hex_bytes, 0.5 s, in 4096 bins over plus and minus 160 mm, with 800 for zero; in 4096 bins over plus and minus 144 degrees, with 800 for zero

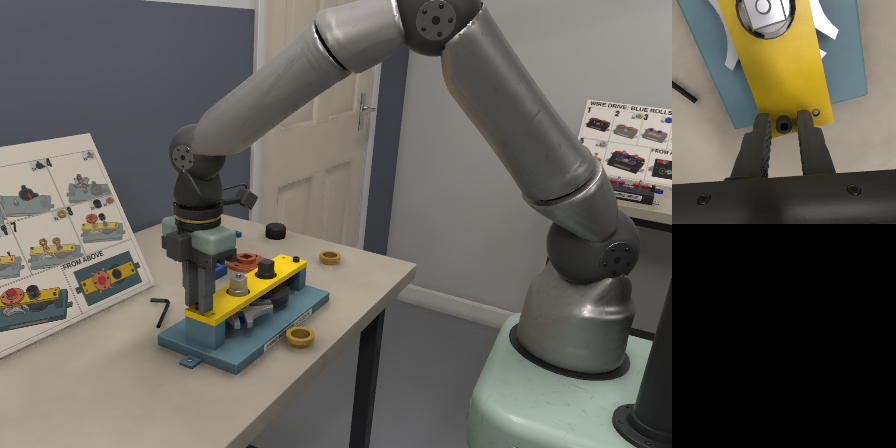R -172 413 791, 1 100 -1, 79 -2 -62, 20. Camera 1360, 3 33 94, 100 -8 0

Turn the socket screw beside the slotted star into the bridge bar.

7FC80080080081046FD08
